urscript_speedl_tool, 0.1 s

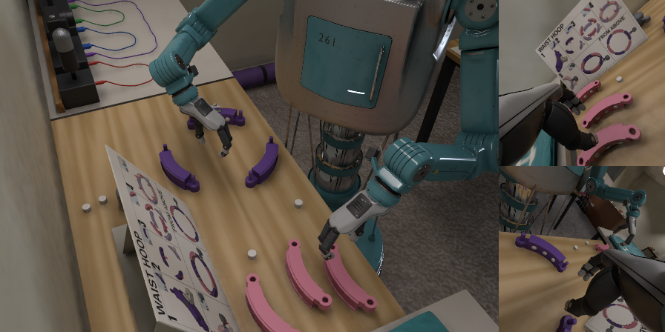R -89 773 859, 0 100 0, 83 0 -56, 53, tips 15 13 125, 21 80 125, 4 81 126. L 190 760 547, 0 100 1, 87 0 50, 51, tips 15 -14 124, 21 -79 125, 4 -80 125. Base. Camera 897, 0 70 71, 100 0 0

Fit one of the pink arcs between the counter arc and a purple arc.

speedl(in_tool([-0.141, -0.133, 0.000, -0.04, 0.02, 0.23]), a=5) # right
rq_move(116) # right
set_thumb([0.000, 0.000, 0.000]) # right
set_index([0.000, 0.000, 0.000]) # right
set_middle([0.000, 0.000, 0.000]) # right
speedl(in_tool([-0.040, 0.019, 0.133, 0.07, -0.03, 0.23]), a=5) # left
rq_move(118) # left
set_thumb([0.000, 0.000, 0.000]) # left
set_index([0.000, 0.000, 0.000]) # left
set_middle([0.000, 0.000, 0.000]) # left
set_base([0.000, 0.000, 0.00])
